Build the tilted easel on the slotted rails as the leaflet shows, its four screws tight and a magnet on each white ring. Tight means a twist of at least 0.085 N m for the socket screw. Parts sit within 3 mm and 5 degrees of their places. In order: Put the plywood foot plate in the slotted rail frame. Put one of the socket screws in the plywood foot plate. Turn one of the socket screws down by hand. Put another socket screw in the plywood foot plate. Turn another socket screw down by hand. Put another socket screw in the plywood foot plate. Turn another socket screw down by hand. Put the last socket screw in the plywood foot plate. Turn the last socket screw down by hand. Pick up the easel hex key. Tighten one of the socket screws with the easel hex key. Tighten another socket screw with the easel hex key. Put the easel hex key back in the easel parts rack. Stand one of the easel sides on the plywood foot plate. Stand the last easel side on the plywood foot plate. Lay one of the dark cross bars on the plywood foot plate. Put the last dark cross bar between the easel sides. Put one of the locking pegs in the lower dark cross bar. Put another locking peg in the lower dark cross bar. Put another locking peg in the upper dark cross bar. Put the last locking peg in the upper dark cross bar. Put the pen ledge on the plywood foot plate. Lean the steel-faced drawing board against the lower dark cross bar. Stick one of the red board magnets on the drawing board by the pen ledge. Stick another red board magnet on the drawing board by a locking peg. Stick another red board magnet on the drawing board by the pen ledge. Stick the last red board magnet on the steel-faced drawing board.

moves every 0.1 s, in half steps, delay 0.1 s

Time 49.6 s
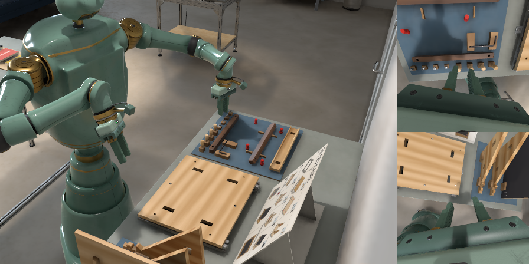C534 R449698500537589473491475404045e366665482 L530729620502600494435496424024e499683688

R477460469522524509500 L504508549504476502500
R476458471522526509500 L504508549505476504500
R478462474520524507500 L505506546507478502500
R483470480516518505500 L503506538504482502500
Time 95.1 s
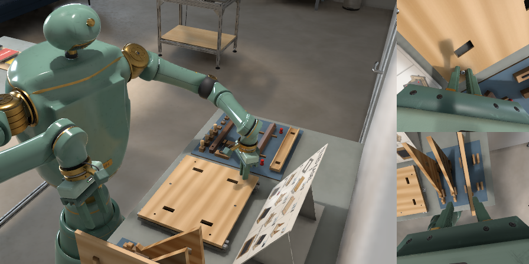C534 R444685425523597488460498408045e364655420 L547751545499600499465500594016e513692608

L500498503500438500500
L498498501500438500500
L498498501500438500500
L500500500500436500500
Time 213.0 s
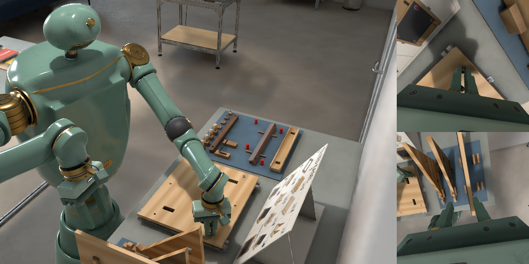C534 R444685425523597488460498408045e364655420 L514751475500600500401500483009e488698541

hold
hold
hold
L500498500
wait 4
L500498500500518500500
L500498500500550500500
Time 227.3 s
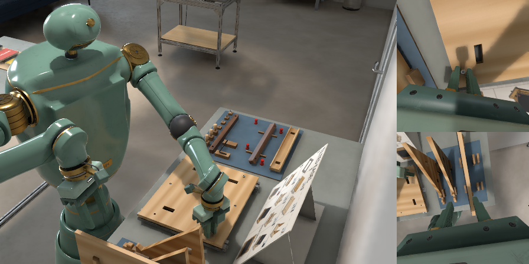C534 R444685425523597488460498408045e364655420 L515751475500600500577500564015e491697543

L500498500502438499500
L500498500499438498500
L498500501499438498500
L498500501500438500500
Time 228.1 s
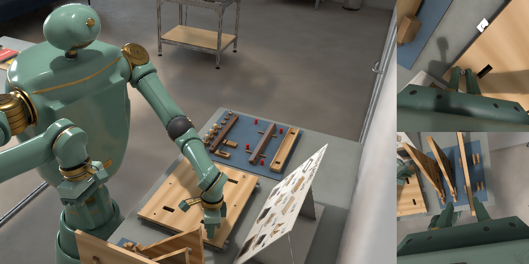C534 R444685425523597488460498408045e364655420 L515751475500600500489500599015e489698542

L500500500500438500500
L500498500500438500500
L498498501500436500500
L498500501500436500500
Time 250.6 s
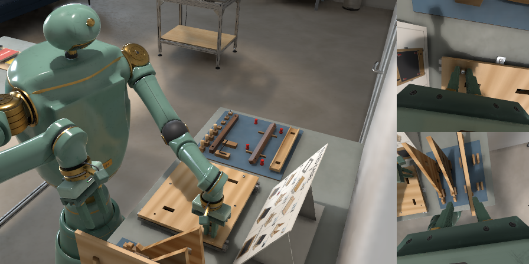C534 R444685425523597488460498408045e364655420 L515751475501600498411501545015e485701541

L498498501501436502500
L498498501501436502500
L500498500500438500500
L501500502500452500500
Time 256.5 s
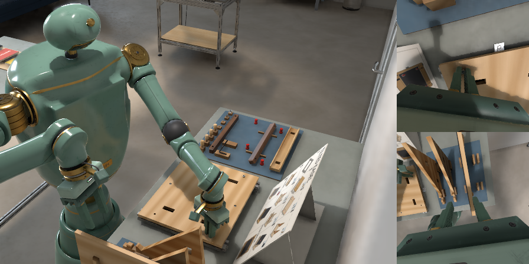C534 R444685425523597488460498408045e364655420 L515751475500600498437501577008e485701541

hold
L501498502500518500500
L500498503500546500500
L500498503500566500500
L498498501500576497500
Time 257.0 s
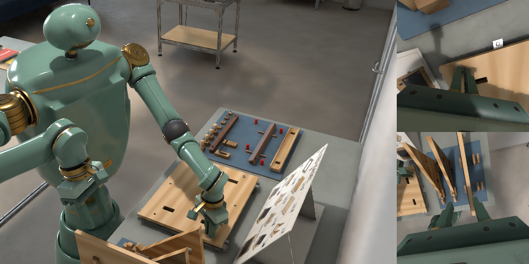C534 R444685425523597488460498408045e364655420 L515751475499600498449501586008e486701542

L498498501500576497500
L498498501500576500500
L500498503500576500500
L500498500500574500500
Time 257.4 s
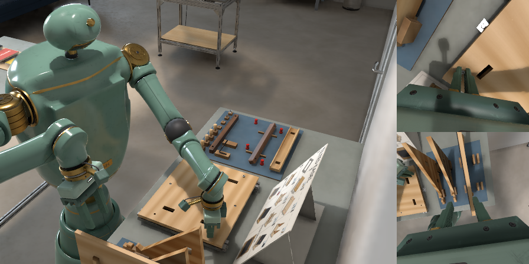C534 R444685425523597488460498408045e364655420 L515751475499600499503501600008e487700542

L500498500500576500500
L500498500500576500500
L500498500500574500500
L500498500499574498500
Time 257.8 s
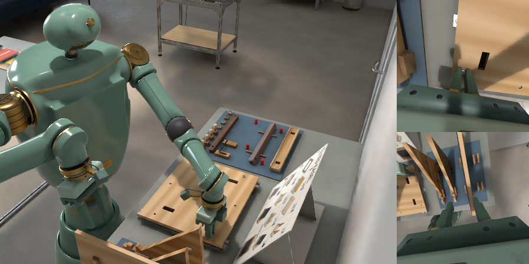C534 R444685425523597488460498408045e364655421 L515751475499600500555501583008e489698542

L501498502499576498500
L501498502500576500500
L500498500500574500500
L498498501499558498500
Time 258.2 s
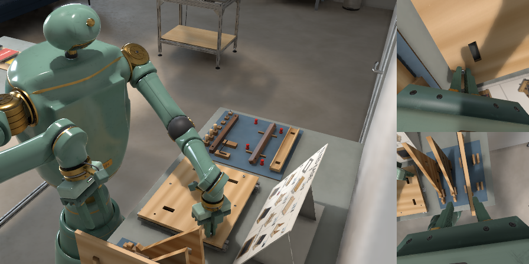C534 R444685425523597488460498408045e364655420 L515751475499600500591501542009e490698543

L498498501500530500500
hold
hold
L498498501500500500507
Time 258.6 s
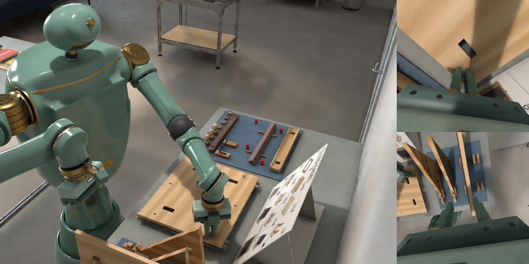C534 R444685425523597488460498408045e364655420 L515751475499600501599501516009e490697543

hold
hold
hold
L500500500
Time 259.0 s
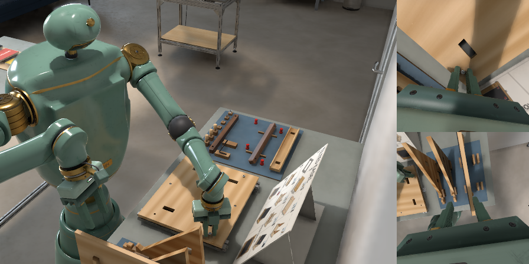C534 R444685425523597488460498408045e364655420 L515751475499600501599501516016e490697543

hold
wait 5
L498498501500486500500
L498498501500462500500
L500500500500444500500
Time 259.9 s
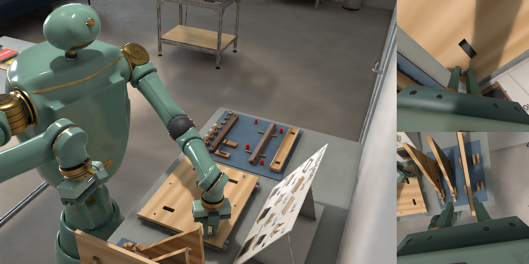C534 R444685425523597488460498408045e364655420 L515751475499600501598501520016e490697543

L500500500500438500500
L500500500500436500500
L501498502500438500500
L500498503500438500500
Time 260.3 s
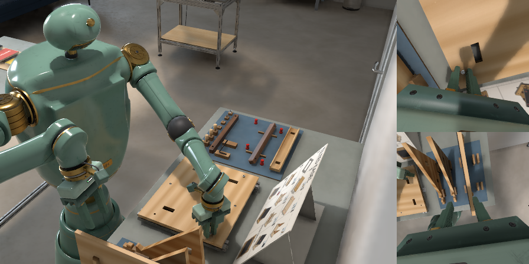C534 R444685425523597488460498408045e364655420 L515751475499600500581501559016e489698542

L498498501500436500500
L500500500500436500500
L500500500500438500500
L498500501500438500500
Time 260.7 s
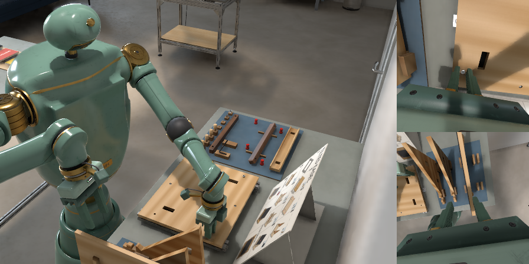C534 R444685425523597488460498408045e364655420 L515751475499600499545501589016e489699542

L498498501500438500500
L498498501500438500500
L499498498500436500500
L500500500500438500500
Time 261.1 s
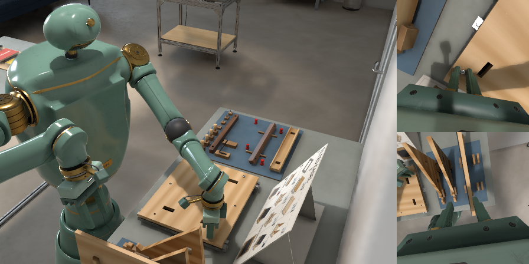C534 R444685425523597488460498408045e364655420 L515751475499600499500501600016e487700542

L500500500500438500500
L501500502500438500500
L498498501500438500500
L498498501500438500500
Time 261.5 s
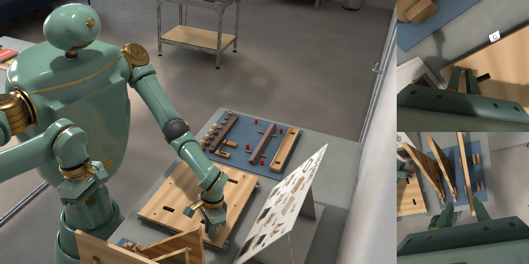C534 R444685425523597488460498408045e364655420 L515751475499600498456501590016e486701542

L500498500500436500500
L500500500500436500500
L500500500500438500500
L501498502500438500500
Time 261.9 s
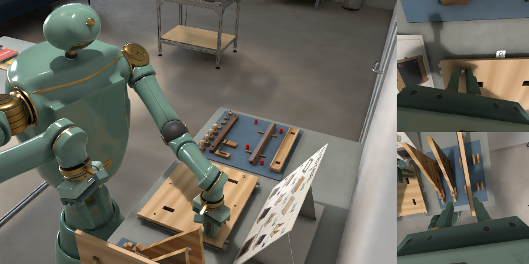C534 R444685425523597488460498408045e364655420 L515751475500600498424501565016e484701541

L500498503501438502500
L498500501501438502500
L498500501500438500500
L498500501500436500500
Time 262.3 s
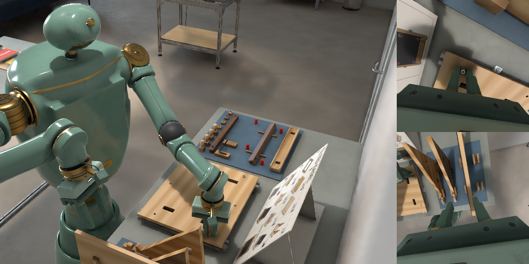C534 R444685425523597488460498408045e364655420 L515751475500600499402500518016e482701540

L500498500500450500500
hold
L500498500
L498500501500500500500
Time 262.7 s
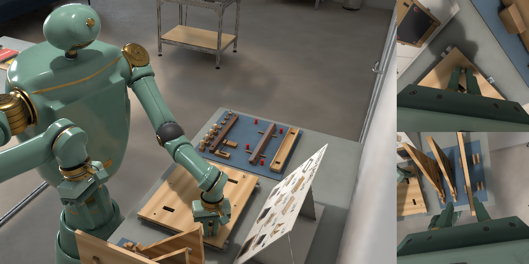C534 R444685425523597488460498408045e364655420 L514751475501600499401500484016e481702539

hold
L500498500
hold
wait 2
L498500501499500498496
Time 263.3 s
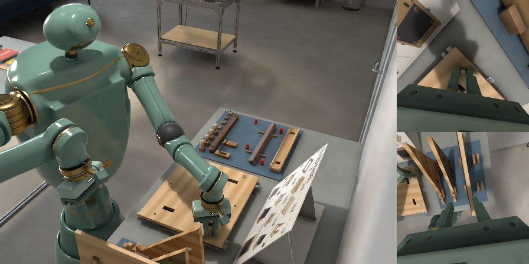C534 R444685425523597488460498408045e364655420 L514751474501600499401500484016e481702539

hold
L500500500500500500497
L500498500
L500498500500500500497
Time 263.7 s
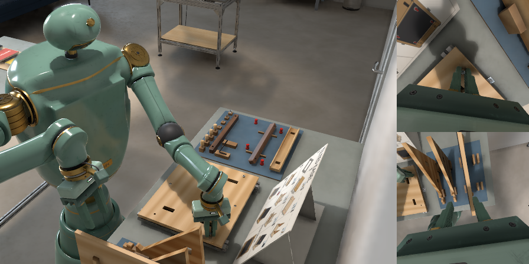C534 R444685425523597488460498408045e364655420 L514751475501600499401501484009e481702539

hold
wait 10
L498498501
hold
hold
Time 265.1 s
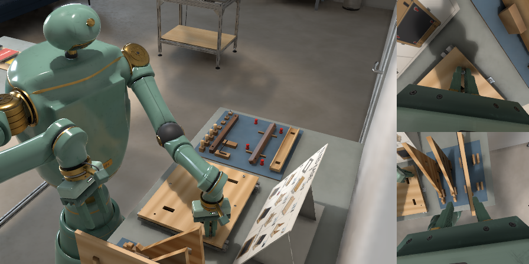C534 R444685425523597488460498408045e364655420 L514751475501600499401501484009e481702539

hold
L498498501500518500500
L500498500500550500500
L500498500500574500500
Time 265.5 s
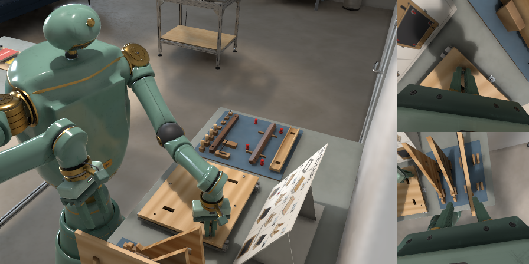C534 R444685425523597488460498408045e364655420 L514751475501600499400501494009e481702539

L500498500500568500500
L500498503500548500506
L500498503500532500500
L500498503500528500500
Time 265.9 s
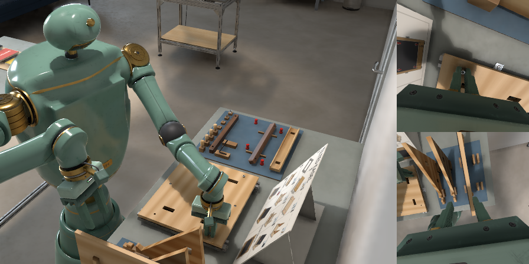C534 R444685425523597488460498408045e364655420 L514751475500600498407501536009e483702540

L500498500500526500500
L500498500499526498500
L500498500499526498500
L501498502500526500500
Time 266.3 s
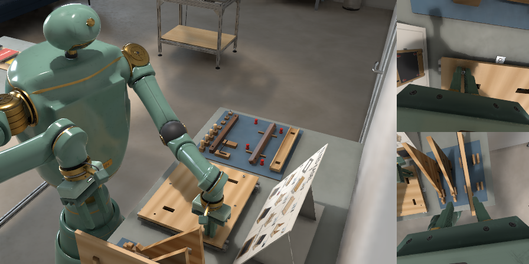C534 R444685425523597488460498408045e364655420 L514751475500600498416501554009e483701540

L498498501500526500506
L498498501500538500500
L498500501500560500500
L498500501499576498500
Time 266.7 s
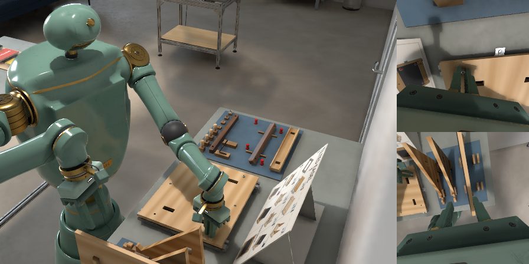C534 R444685425523597488460498408045e364655420 L515751475499600498432501574009e484701541

L498500501499582498500
L501498502500580500500
L500498500500580500500
L500498500500580500500
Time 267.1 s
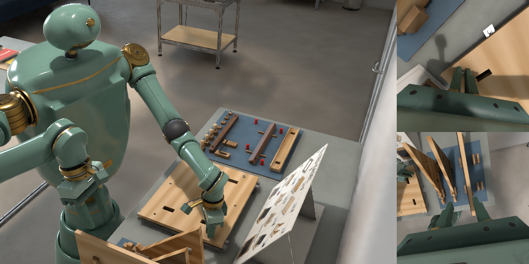C534 R444685425523597488460498408045e364655420 L515751475498600499485501599009e486700542

L500498500499580498500
L500498500499582498500
L498498501499582498500
L498498501500580500500
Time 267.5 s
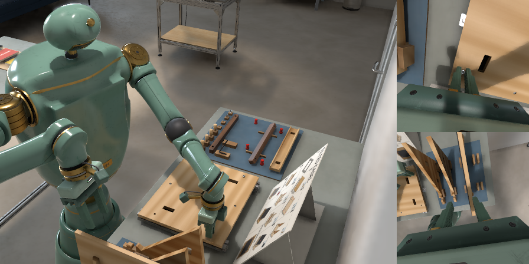C534 R444685425523597488460498408045e364655420 L515751475499600499544501590009e488699542

L500498500500580500500
L500500500500582500500
L498500501500582500500
L498498501500580500500
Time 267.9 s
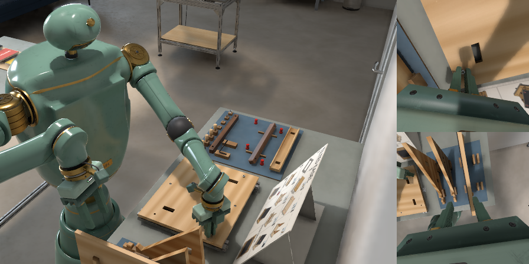C534 R444685425523597488460498408045e364655420 L515751475499600500587501550009e489698542

L500498500500562500500
L500498500500532500500
hold
hold
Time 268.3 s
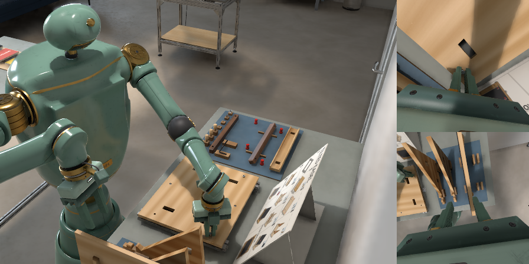C534 R444685425523597488460498408045e364655420 L515751475499600501599501516009e490697542

L498498501500500500514
L498498501500500500507
hold
hold
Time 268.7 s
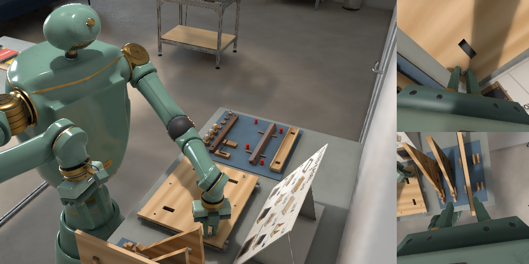C534 R444685425523597488460498408045e364655420 L515751475499600501599501516016e490697542

hold
hold
L500500500
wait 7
L501498502500486500500
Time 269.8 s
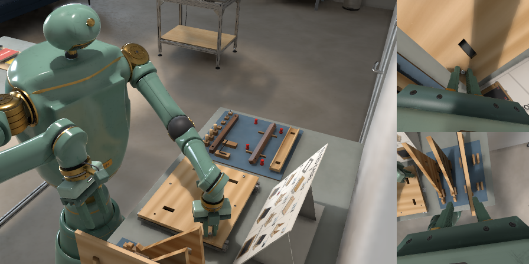C534 R444685425523597488460498408045e364655420 L515751475499600501599501516016e490697542

L500498503500462500500
L498500501500444500500
L500500500500438500500
L500498500500436500500
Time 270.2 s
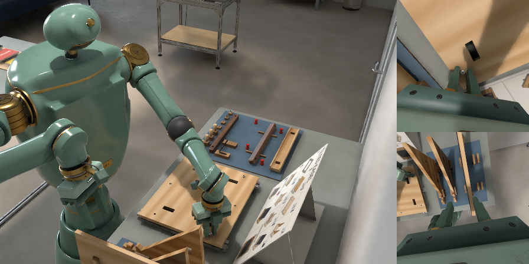C534 R444685425523597488460498408045e364655420 L515751475499600501590501544016e489698542

L498498501500438500500
L500498500500438500500
L500500500500436500500
L499500498500436500500
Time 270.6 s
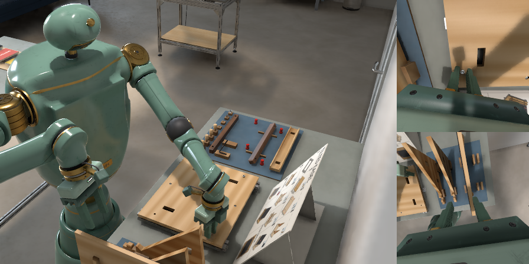C534 R444685425523597488460498408045e364655420 L515751475498600500560501580016e489698542

L497500500500438500500
L498498501500438500500
L498498501500438500500
L500498500500438500500
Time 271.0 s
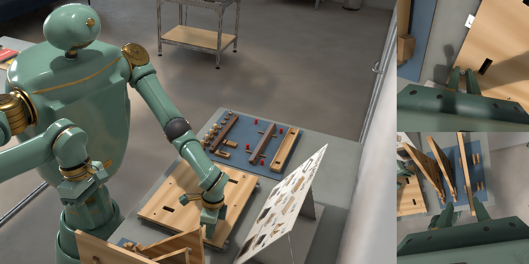C534 R444685425523597488460498408045e364655420 L515751475498600499518501598016e487699542

L500500500500438500500
L500500500500438500500
L498500501500438500500
L498498501500436500500
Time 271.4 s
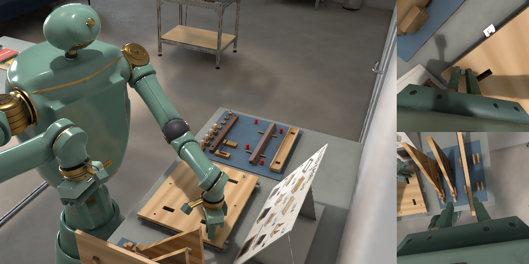C534 R444685425523597488460498408045e364655420 L515751475499600498472501596016e486700541

L498498501500436500500
L500498500500438500500
L501500502500438500500
L501500502500438500500
